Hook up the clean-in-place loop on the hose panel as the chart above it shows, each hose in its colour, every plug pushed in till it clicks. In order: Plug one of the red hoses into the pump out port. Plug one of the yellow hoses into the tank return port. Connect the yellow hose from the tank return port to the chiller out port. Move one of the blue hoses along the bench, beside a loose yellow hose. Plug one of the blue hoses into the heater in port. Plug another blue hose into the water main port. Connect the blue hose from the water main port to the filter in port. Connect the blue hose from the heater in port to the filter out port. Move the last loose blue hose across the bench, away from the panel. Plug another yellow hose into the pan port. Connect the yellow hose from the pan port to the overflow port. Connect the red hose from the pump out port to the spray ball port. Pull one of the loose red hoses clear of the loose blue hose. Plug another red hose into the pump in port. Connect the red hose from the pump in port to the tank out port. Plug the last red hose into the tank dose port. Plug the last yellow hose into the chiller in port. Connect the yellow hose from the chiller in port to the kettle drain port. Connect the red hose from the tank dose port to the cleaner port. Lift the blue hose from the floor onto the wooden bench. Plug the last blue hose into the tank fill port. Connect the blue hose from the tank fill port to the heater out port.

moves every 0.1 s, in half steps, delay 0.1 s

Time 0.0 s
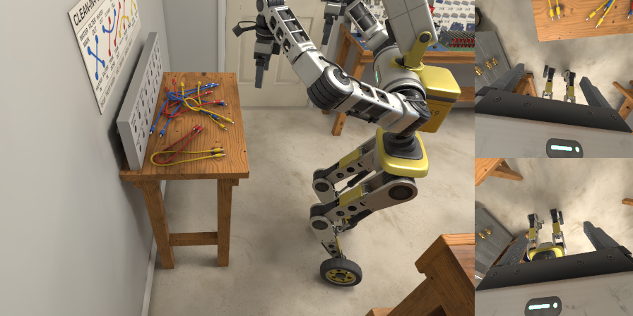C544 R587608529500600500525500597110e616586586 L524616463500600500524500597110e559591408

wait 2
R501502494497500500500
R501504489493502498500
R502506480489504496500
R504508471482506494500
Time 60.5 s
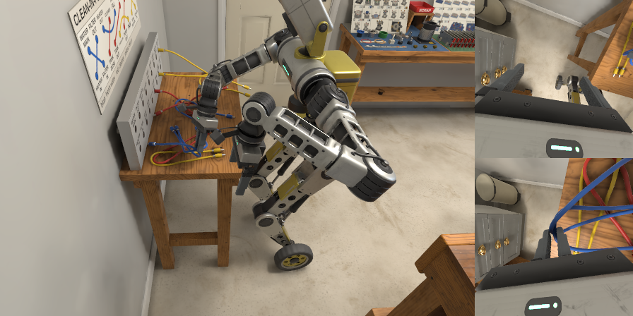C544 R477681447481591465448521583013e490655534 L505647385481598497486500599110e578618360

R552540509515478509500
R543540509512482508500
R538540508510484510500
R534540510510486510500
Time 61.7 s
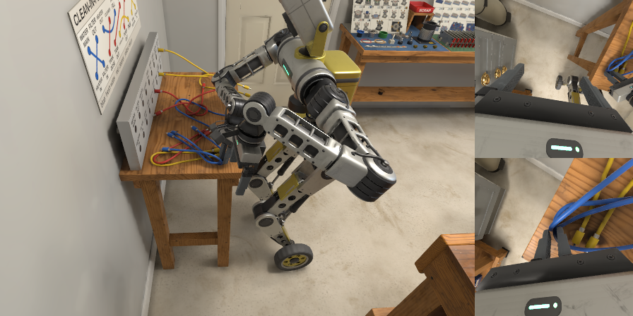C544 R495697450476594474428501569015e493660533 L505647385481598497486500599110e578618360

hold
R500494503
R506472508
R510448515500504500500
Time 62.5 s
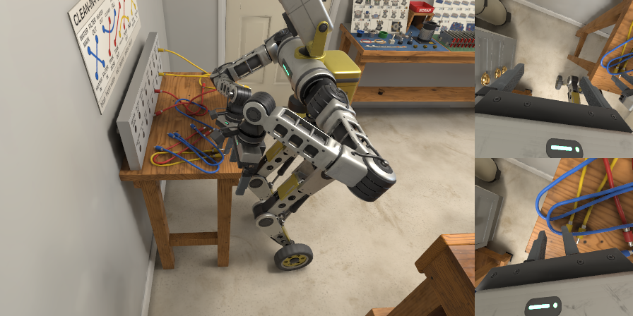C544 R492684456470593479443500582034e489653534 L505647385481598497486500599110e578618360

R439476527498562507500e470432501
R441476525499562508500e475426495
R442478524499562508500e480426491
R444476520499562508500e484426487
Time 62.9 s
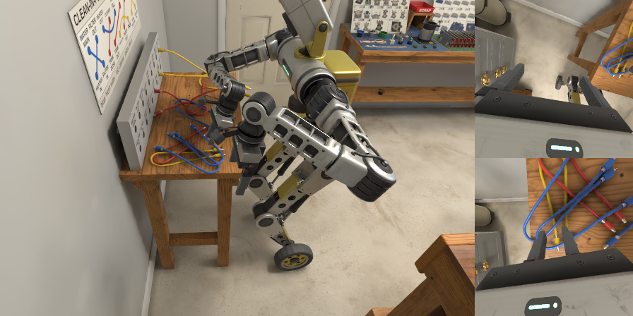C544 R479679462458591495486499599031e483638533 L505647385481598497486500599110e578618360

R451476517499554508500e491430479
R463478515499544506504e494440487
R479488509500524503500e498466491
R494496502501508502497
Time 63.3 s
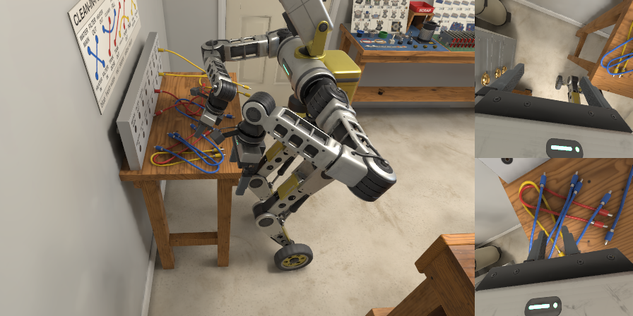C544 R469674465454588511523500597035e482626530 L505647385481598497486500599110e578618360

R500500500
hold
hold
hold
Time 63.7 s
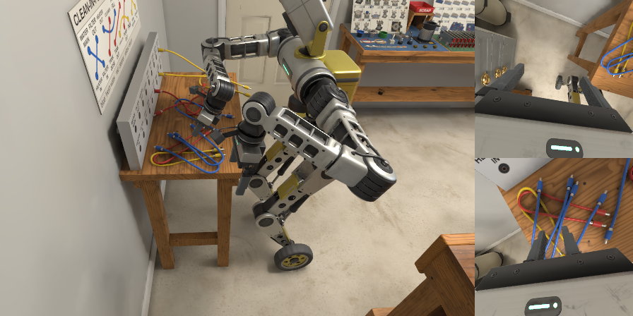C544 R469674465454588512524499597032e482626530 L505647385481598497486500599110e578618360

hold
R477508501497506497500
R454518501498512494500
R443524503498516494500
R439526501498516494500
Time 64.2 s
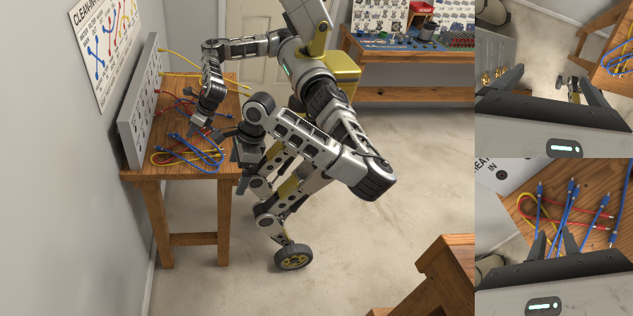C544 R461677466458590514531500595032e482627530 L505647385481598497486500599110e578618360

R433528501498518494500
R432530499496518493500
R432532499495518494500
R433532501495518494500
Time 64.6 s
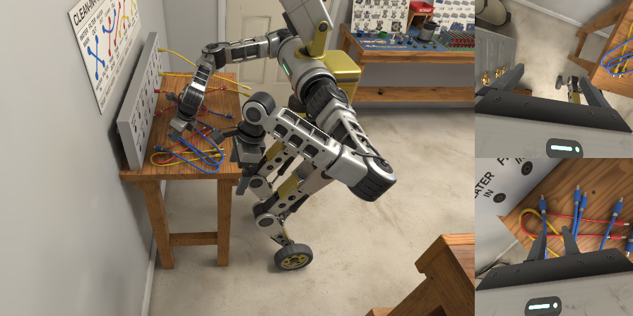C544 R446684466465592517544500590032e483631526 L505647385481598497486500599110e578618360

R440526500496516495500
R451520497497512497500
R471510496499506498500
hold
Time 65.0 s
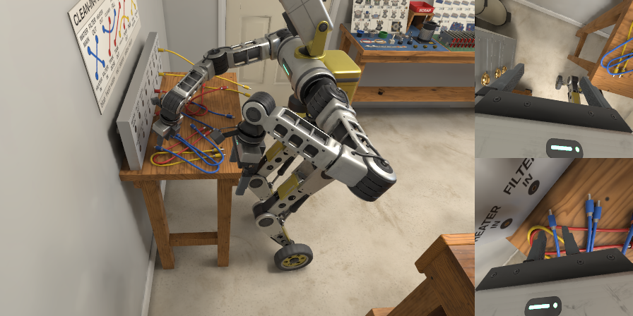C544 R436688466470594519552499585032e486632519 L505647385481598497486500599110e578618360

R499498498498500501500
R500498500
hold
R498504501501500502497
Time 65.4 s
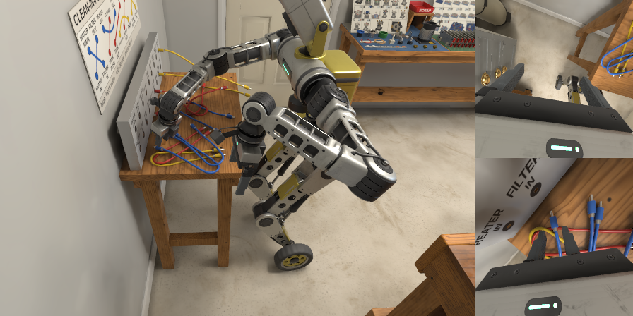C544 R436688466470594518552500585032e486632520 L505647385481598497486500599110e578618360

R482520512505498509500e499504498
R468536521510496515500e503510500
R468542521510496515500e506516501
R480540511506496511500e506520495
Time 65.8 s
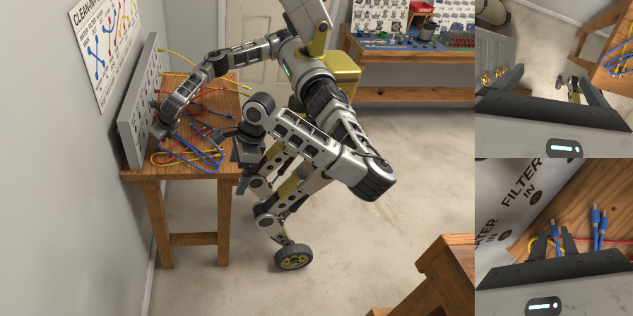C544 R431695469461589523550500586029e486634519 L505647385481598497486500599110e578618360

R491534505502498506500e505514496
R496528501e506510498
R498516501e503510497
R500506500
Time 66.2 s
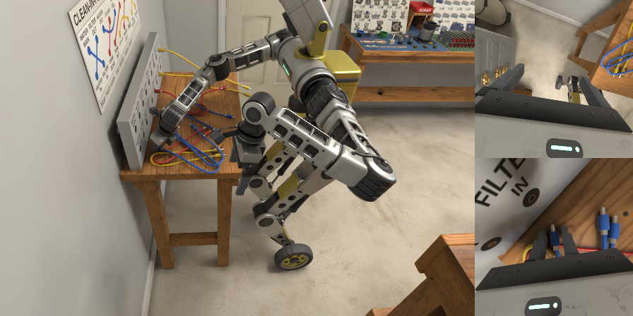C544 R430701470459588523549500587029e487637518 L505647385481598497486500599110e578618360

hold
hold
R500500500500500500480
hold
hold
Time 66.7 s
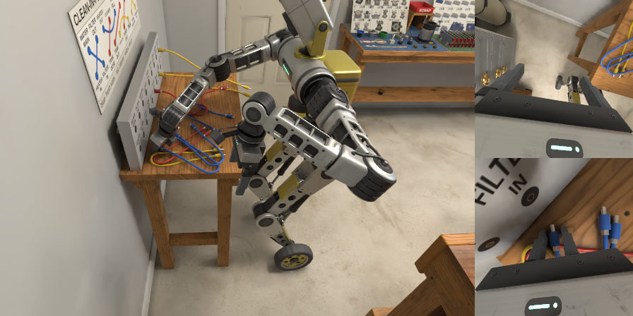C544 R429701470459588523549500587016e487637518 L505647385481598497486500599110e578618360

hold
R500500500500500500492
R500500500500500500492
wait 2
R503476500
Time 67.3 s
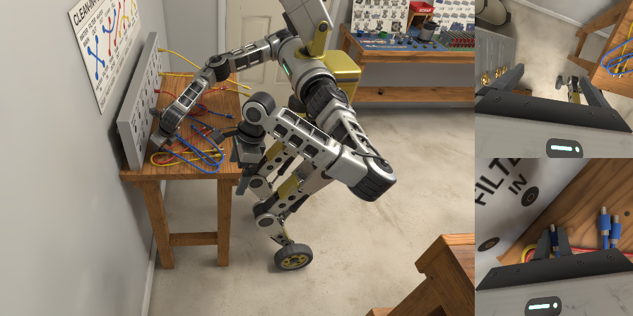C544 R429701470459588523549500587016e487637518 L505647385481598497486500599110e578618360

R504456505
R509462524
R516486541
R515508540
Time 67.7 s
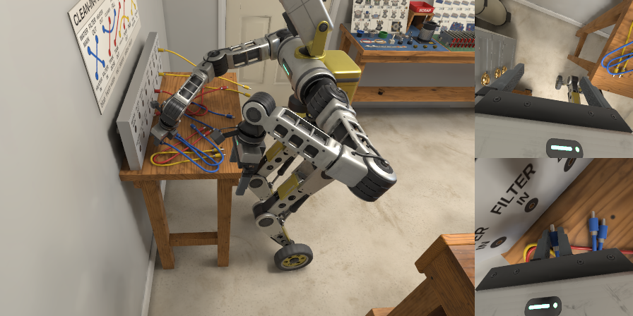C544 R431694474458588523549501587016e484634527 L505647385481598497486500599110e578618360

R512524524
R508520509
hold
hold
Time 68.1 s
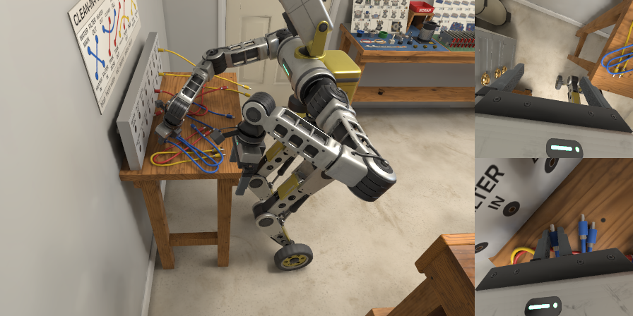C544 R433697478459588523549500587016e483636530 L505647385481598497486500599110e578618360

hold
R498510501
R500518503500500500515
R501518502
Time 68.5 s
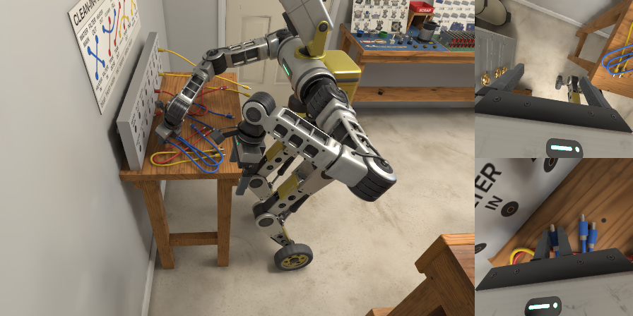C544 R433699478459588523550500587024e484637530 L505647385481598497486500599110e578618360

R502506499
R506486498e496486501
R513468494500500500503
R527464488
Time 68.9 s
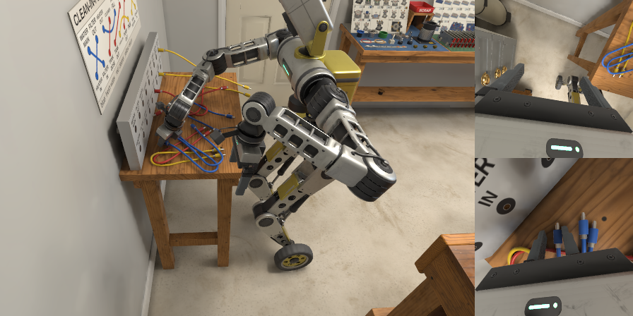C544 R434697477459588523550500587034e483635531 L505647385481598497486500599110e578618360

R536474481
R525486487
hold
hold
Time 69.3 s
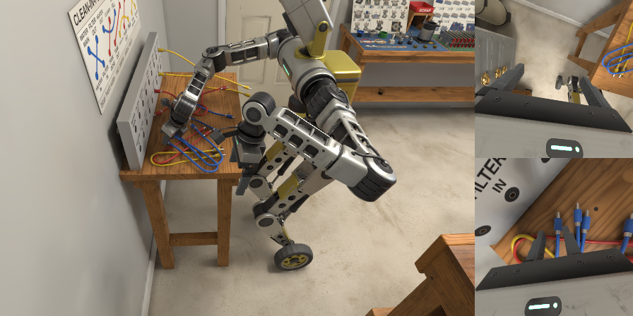C544 R439693475459588523550500587034e483634530 L505647385481598497486500599110e578618360

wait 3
R500502500
R500502497
hold
hold
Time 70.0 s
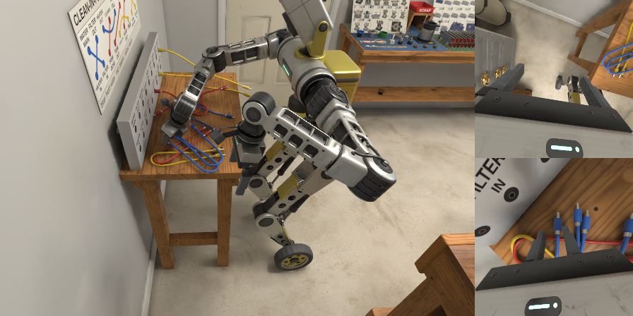C544 R439693475459588523550500587034e483634530 L505647385481598497486500599110e578618360

hold
R498510510494516492495
R496520517489532483500
R492532519490530485500
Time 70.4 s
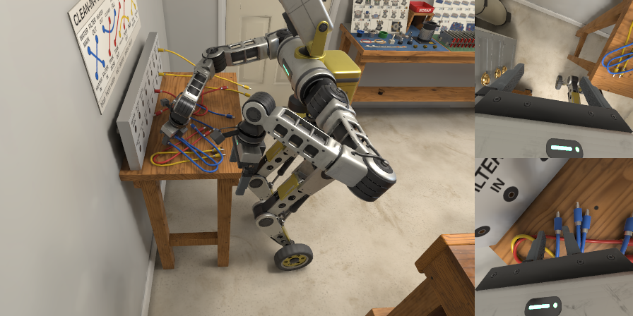C544 R439695476464590524556501583029e483636530 L505647385481598497486500599110e578618360

R493536514492518491500
R495524507496510495500
R497508503499504498471
hold
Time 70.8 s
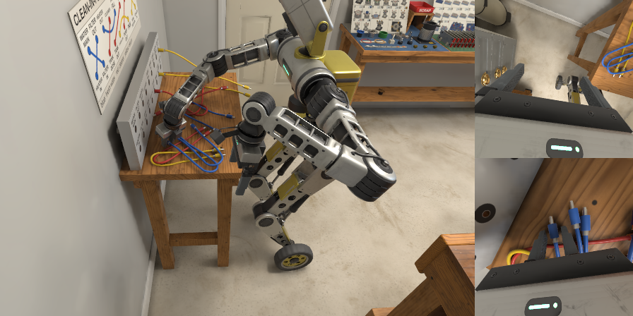C544 R438701478473593524567500575016e484638529 L505647385481598497486500599110e578618360

hold
hold
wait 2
R505472496501498502500
R507446486501492502500
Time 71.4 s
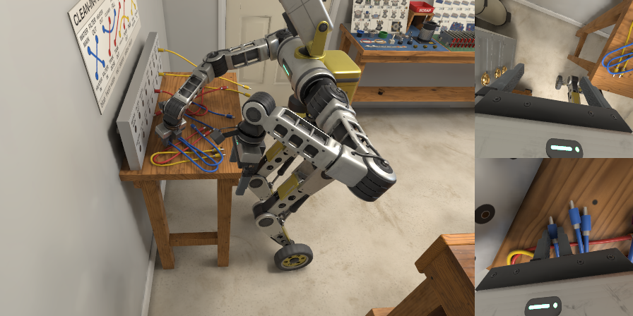C544 R438700478473593524566500575016e484638530 L505647385481598497486500599110e578618360

R503440466504474505500e495464491
R497452449506456508500e499466480
R491468442506446511500e501476479
R489482442505442512500e501486486
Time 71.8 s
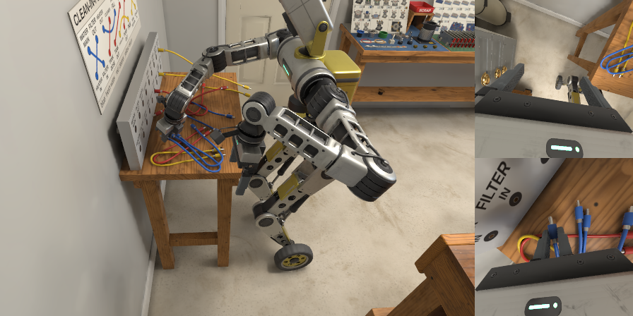C544 R438689470464591519547500588016e483631526 L505647385481598497486500599110e578618360

R487488440503440513500e501488492
R487492440502442512500
R481498448500452510500
R480504460499464508500
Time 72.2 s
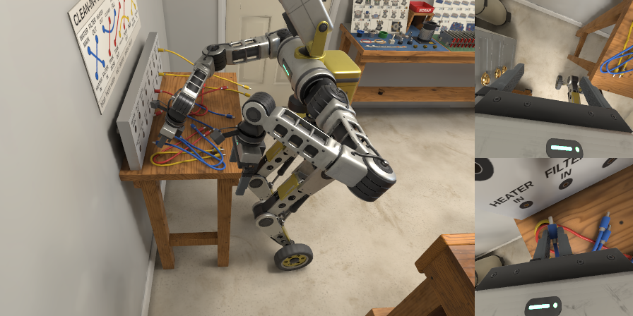C544 R435686458451587503506500600016e484630524 L505647385481598497486500599110e578618360

R483504476499480506500
R485500491
R487500500
R490500500
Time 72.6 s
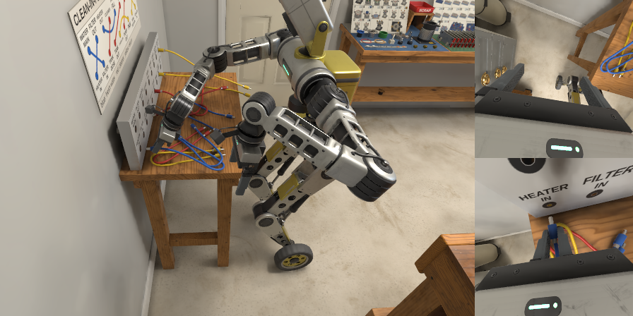C544 R431687453448585497493500600016e484630522 L505647385481598497486500599110e578618360

R492500499
R494500499
R497500500
hold
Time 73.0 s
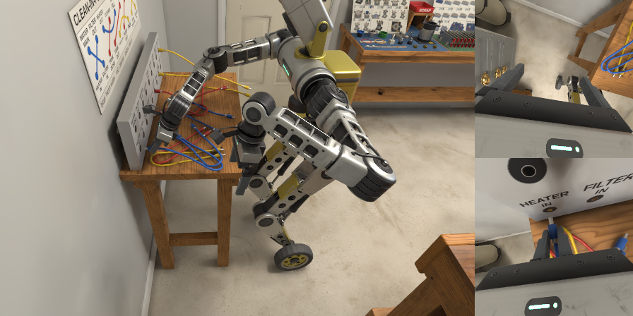C544 R430687453448585497494500600016e485631522 L505647385481598497486500599110e578618360

hold
R493500501
R488500502
R488500502
R491500502
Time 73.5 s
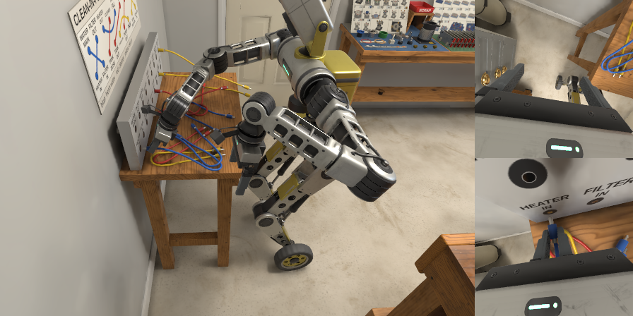C544 R428687454448586497494500600016e485631521 L505647385481598497486500599110e578618360

R493500501
R492500499
R489500499
R486502499
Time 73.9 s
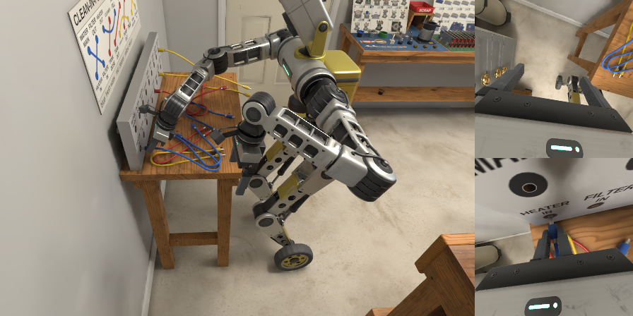C544 R426687454448585497494500600016e485631520 L505647385481598497486500599110e578618360

R483500498
R482500497
R480500498
R479500497
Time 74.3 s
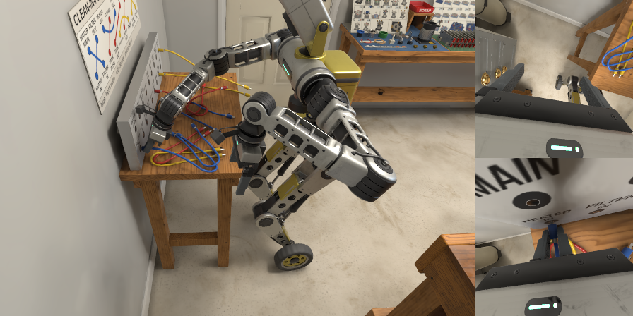C544 R424687453449586497494500600016e486631517 L505647385481598497486500599110e578618360

R480500498
hold
hold
R496500498
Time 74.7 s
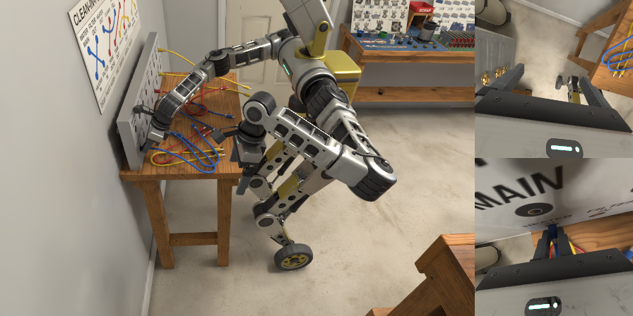C544 R423687453449586497494500600016e487631516 L505647385481598497486500599110e578618360

R502500499
hold
hold
R502498499
hold
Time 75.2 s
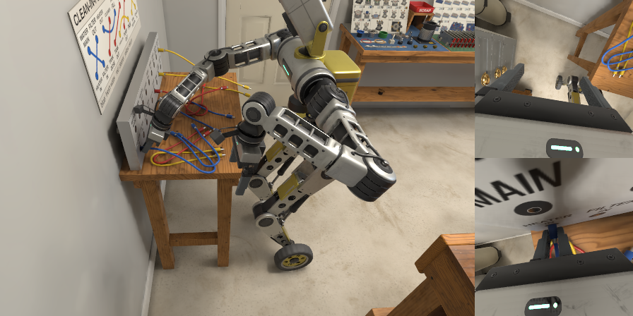C544 R423687453448586497494500600016e486631518 L505647385481598497486500599110e578618360

R502500499500498500515
hold
hold
hold
R503496503500502500500
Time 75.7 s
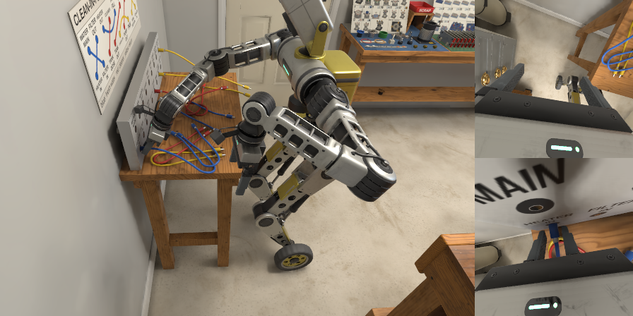C544 R423687453448586496493500600031e486631518 L505647385481598497486500599110e578618360

R519476508500504500500
R537458516500512500500e486474530
R547466547500534497500e485474538
R549488579499554496500e484488544
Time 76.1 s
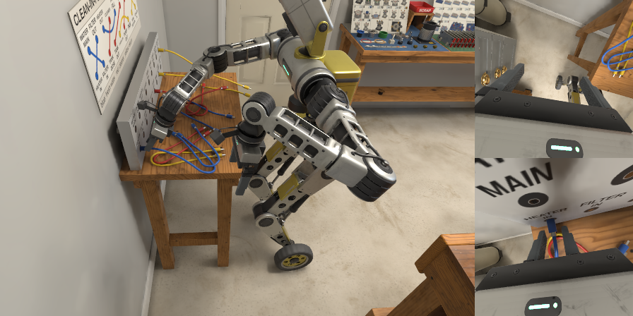C544 R429681456448586500500500600031e484627524 L505647385481598497486500599110e578618360

R549510592499564496500e488504546
R548524590501566494504e493512539
R544532585501564494500e497522534
R542536579499560496497e498526535
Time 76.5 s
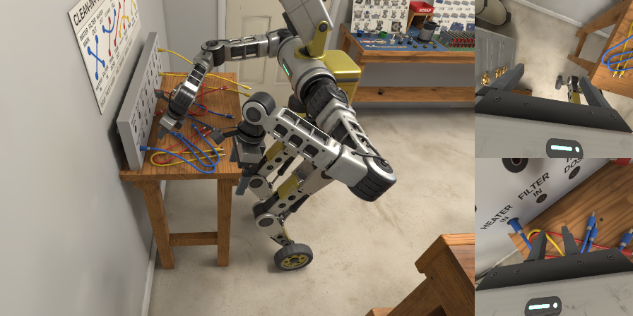C544 R439684474456587521544500590035e482629533 L505647385481598497486500599110e578618360

R537532568497552497500
R532526551500542497500
R520514528502524499500
R508504509
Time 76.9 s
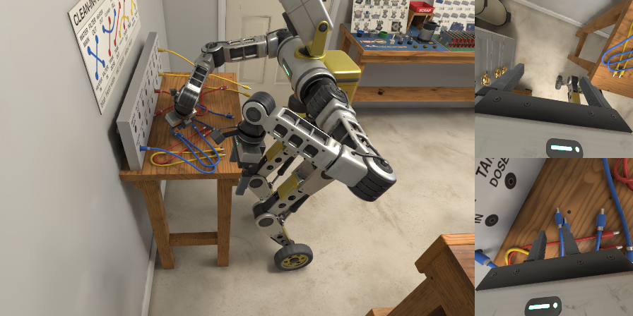C544 R447690487467588534572500569031e482634538 L505647385481598497486500599110e578618360

R501500502500502500500
hold
hold
hold
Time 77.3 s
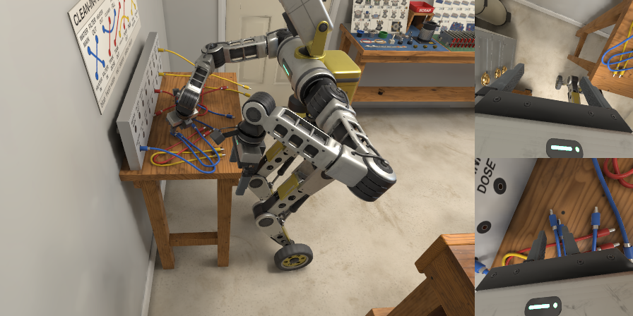C544 R447690488468588534574500568031e482634538 L505647385481598497486500599110e578618360

R514524486495498494486
R524546473492496491500
R518548478494496492500
R505538491
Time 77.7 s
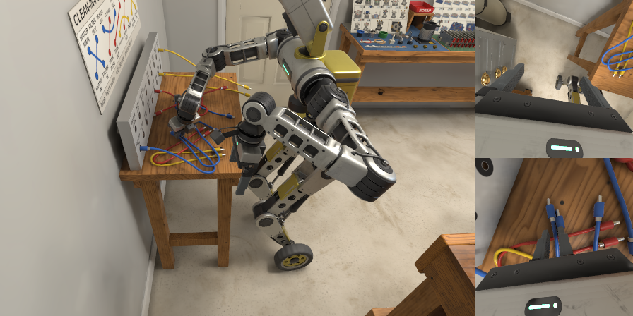C544 R450697484471591530572499569017e483638536 L505647385481598497486500599110e578618360

R500522500
R500520500498498501508
R503520503
R506520508499500498517
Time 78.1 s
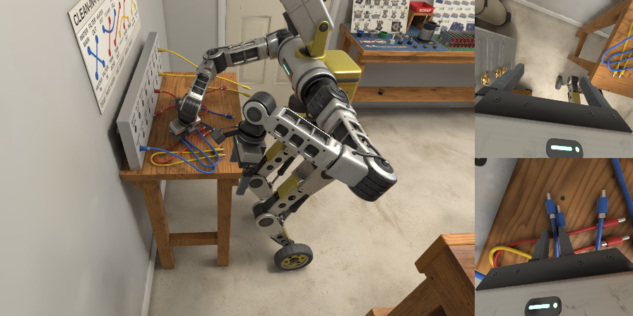C544 R450698483470591530571501570025e483638536 L505647385481598497486500599110e578618360

R513520515
R514520517
hold
R507516512
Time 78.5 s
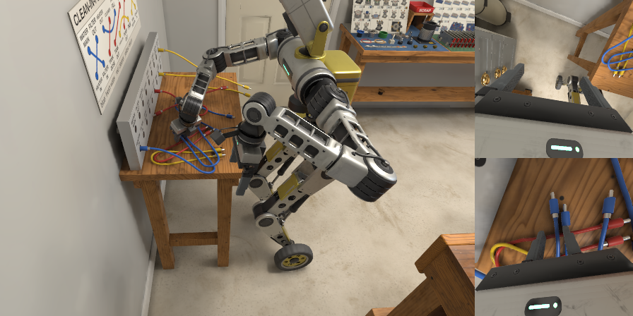C544 R451697484470591529571501570035e483639538 L505647385481598497486500599110e578618360

R509498511
R506480511500500497503
R487476516
R471482521500500500496
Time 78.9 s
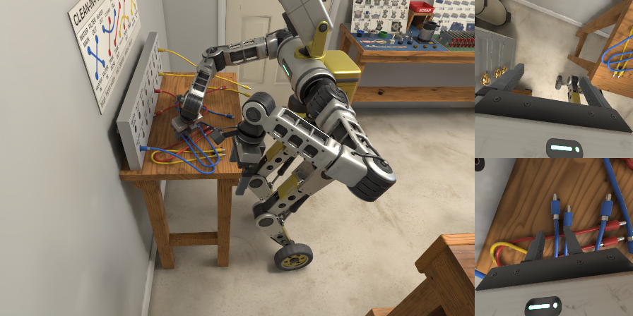C544 R451694486471591529571500570038e483637540 L505647385481598497486500599110e578618360

R465492524e496484514
R470494520
R482496512
hold
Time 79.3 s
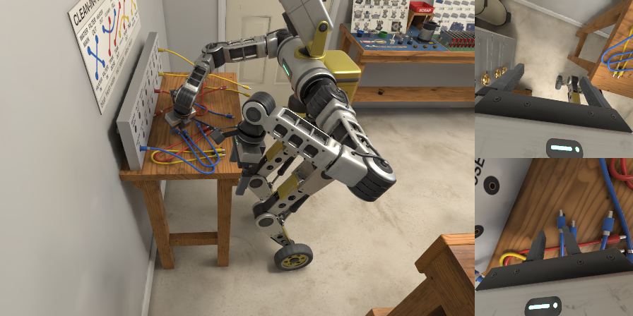C544 R445693490471591530571500570034e482635542 L505647385481598497486500599110e578618360

hold
hold
R513500513
R523500522
R518502519
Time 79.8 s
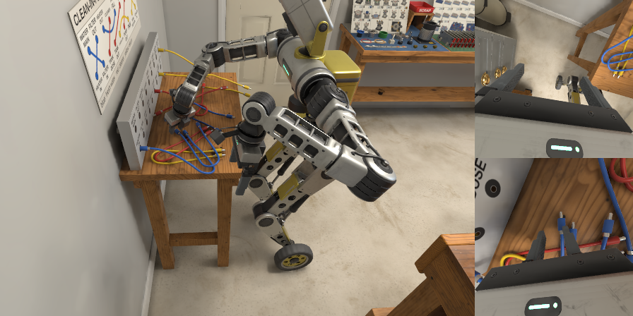C544 R447693492471591530571500570034e482635546 L505647385481598497486500599110e578618360

hold
hold
R500500500
R503500497500502500490
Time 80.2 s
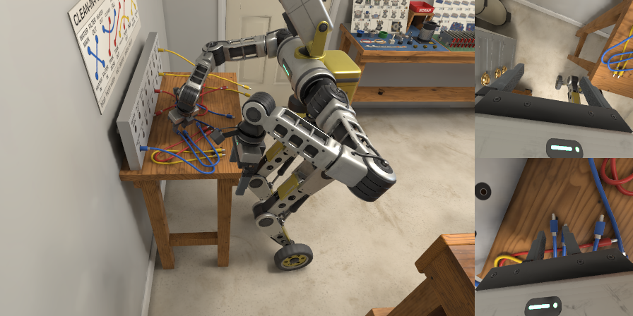C544 R448693494471591530571500570034e482636547 L505647385481598497486500599110e578618360

R510506484500508500500
R519512469500516500500
R524518463500520500500
R523522465500518500500
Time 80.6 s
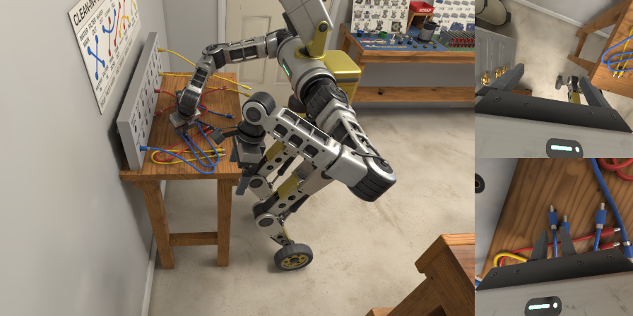C544 R451695488474591532578500562024e483638540 L505647385481598497486500599110e578618360

R513526479500510500500
R504524492500504500500
R502520499
R502520499497500500509
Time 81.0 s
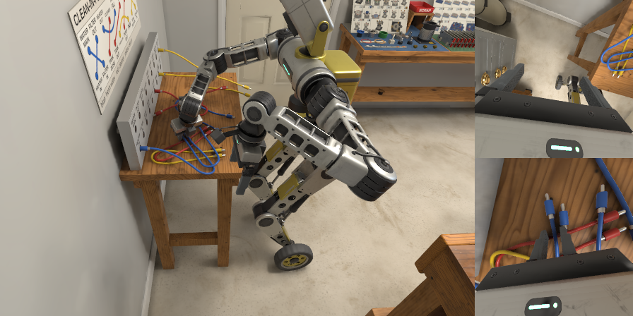C544 R453698486476591535581499558024e484640536 L505647385481598497486500599110e578618360

R506520501
R509520505496500498517
R516520510
R517520514
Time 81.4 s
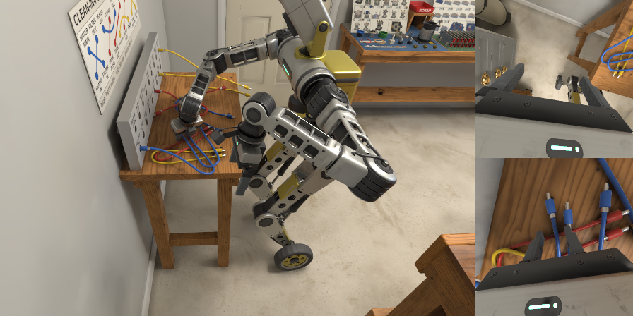C544 R453698485475591533581501558041e483640537 L505647385481598497486500599110e578618360

hold
R510516510500500497500
R508498509e496490508
R502482509500500497497
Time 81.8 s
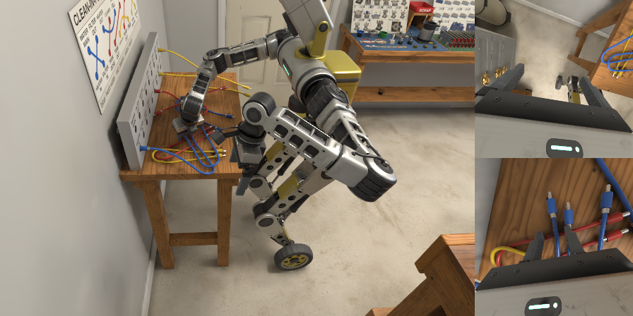C544 R455697487476591533581500558042e483639538 L505647385481598497486500599110e578618360

R486478517
R472486523500500500496
R468494527
R471496524
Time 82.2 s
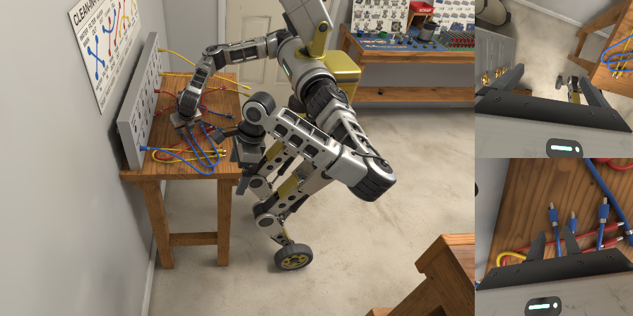C544 R450694491476591534581500558034e482637542 L505647385481598497486500599110e578618360

R483496517
hold
hold
hold
R504516507500502500494
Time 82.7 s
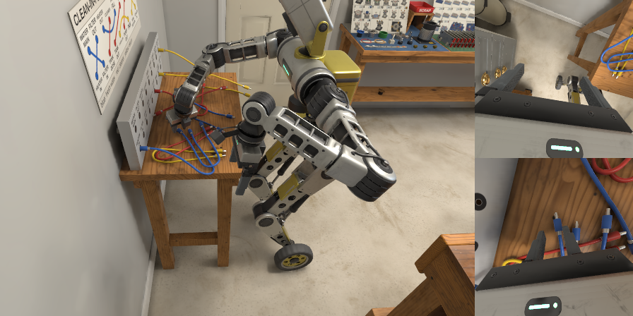C544 R448694493476591534581500558034e482637543 L505647385481598497486500599110e578618360

R507530515500504500500
R505534519
R500528516
R499518508
